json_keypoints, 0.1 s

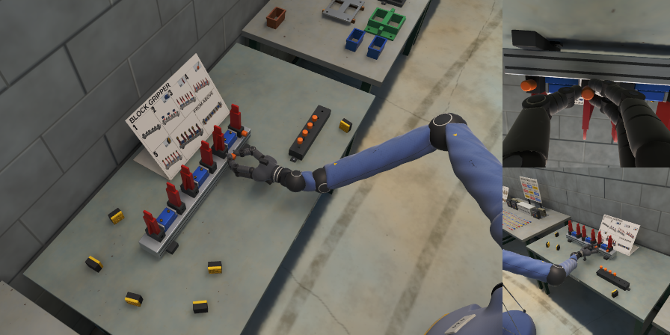R 1015 -193 96, 96 22 -18, -22 98 -1, 9, tips 0 -18 176, 15 13 178, -15 15 178. Base. Camera 299 433 1379, 41 -41 -82, -70 -71 0
{"arm": {"points": [899.7, -218.9, 117.0, 1018.1, -207.1, 95.7, 1011.7, -178.7, 95.5], "thumb": [0.0, -17.5, 175.5], "index": [15.2, 12.7, 177.5], "middle": [-15.2, 15.5, 177.5]}, "base": [0.0, 0.0, 0.000]}

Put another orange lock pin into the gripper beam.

{"arm": {"points": [905.7, -217.4, 117.3, 1023.1, -201.4, 95.8, 1018.7, -181.9, 95.7], "thumb": [0.0, -7.7, 172.1], "index": [15.2, 5.7, 174.6], "middle": [-15.2, 7.5, 174.3]}}
